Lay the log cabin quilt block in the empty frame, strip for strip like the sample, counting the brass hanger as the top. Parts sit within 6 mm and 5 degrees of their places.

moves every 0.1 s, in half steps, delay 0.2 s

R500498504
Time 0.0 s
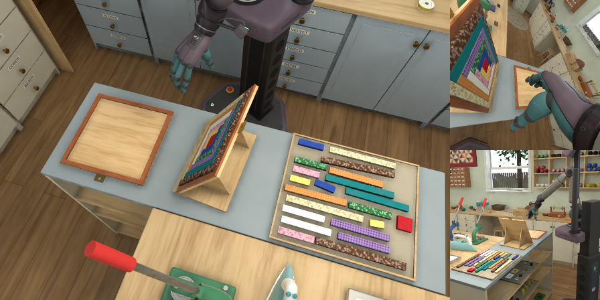C563 R479693409500600500430500428096t515488623i521606624m504606625r487607622l472604602e515586497

hold
Ri501500500r500489501l500498501
Ri502500500m501500500r500458494l502476507
R500500502m502500500r502437467l506446496
Rr503449447l507439468
Ri501500500r502476456l505461455
Rl501489465
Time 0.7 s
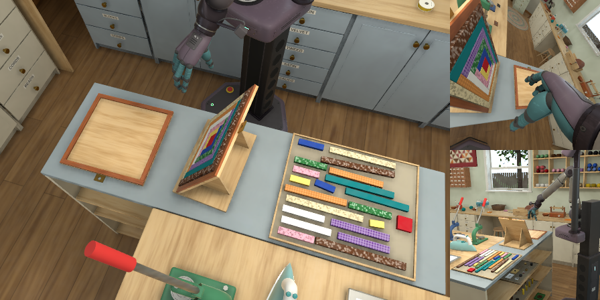C563 R479693409500600500430500428096t515488623i523605624m505606625r488563614l474577609e515586497

Rr500500496l500501484
Rr500500498l500501494
R500504504r500501496l501500497
R500518504e500518500
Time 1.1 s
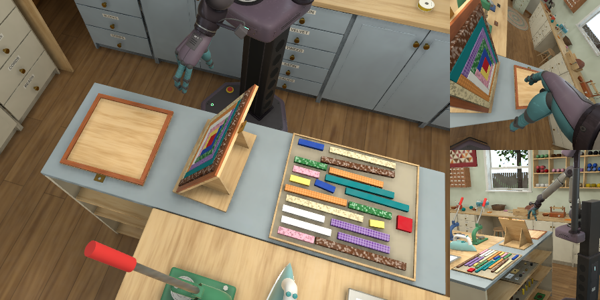C563 R479693409500600500430500428096t515488623i524605624m506606625r490539570l478539563e515586497

R500536504r500500498e500536500
R500554502r500500499e498552498
R500562502e499556494
R500560502e498556496
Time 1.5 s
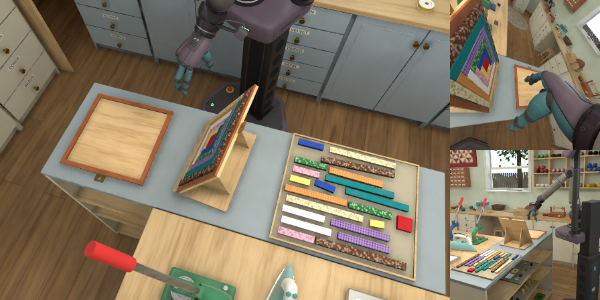C563 R479696409500600500430500428096t515488623i524605624m506606625r490540567l479539560e515588496

R500550502e502554502
R500534504e503546510
hold
hold
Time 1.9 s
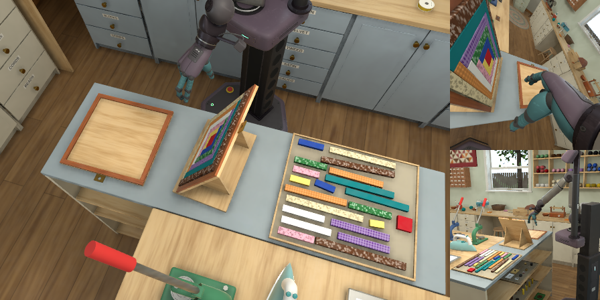C563 R479706409500600500430500428096t515488623i524605624m506606625r490540566l479539560e515597496

hold
hold
hold
R498500504
R497500508 B501502500
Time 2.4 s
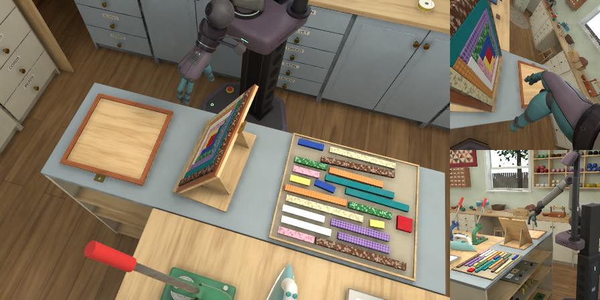C563 R479708409500600500430500428096t515488623i524605624m506606625r490540566l479539560e515600497

R495500512 B501504500
R493500513 B502506500
R490498517 B502508500
R488498521 B503509500
R487498525 B503510500
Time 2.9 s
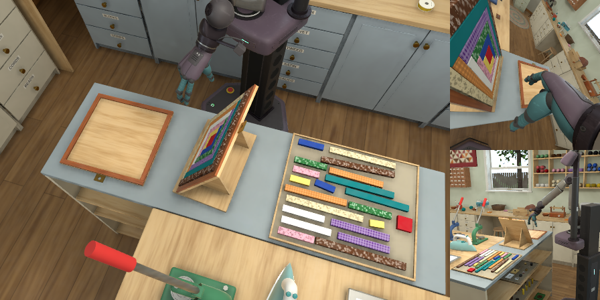C563 R479708409500600500430500428096t515488623i524605624m506606625r490540566l479539560e516600496

R485500529 B503511500
R482500532 B503513500
R482500534 B504514500
R482498536 B504515500
